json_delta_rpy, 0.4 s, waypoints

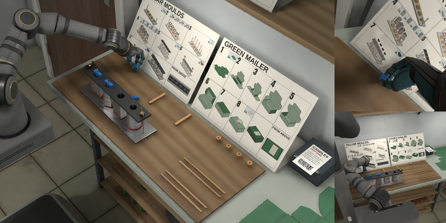R 625 10 48, 0 0 -100, 100 -6 0, 8, tips 12 28 105, 21 47 106, 6 50 105. Base. Camera -308 -1236 1349, 47 52 -71, 75 -66 1

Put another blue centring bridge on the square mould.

{"arm": {"position": {"x": -95.9, "y": -82.0, "z": 95.6}, "rotation": {"roll": 1.0, "pitch": -0.5, "yaw": -3.1}, "grip": 0.00, "thumb": {"thumb_x": 3.0, "thumb_y": 9.0, "thumb_z": -2.0}, "index": {"index_x": -1.4, "index_y": -5.5, "index_z": -1.9}, "middle": {"middle_x": -0.3, "middle_y": -3.3, "middle_z": -1.4}}, "base": {"forward": 0.0, "left": 0.2, "turn_left": 0.0}}
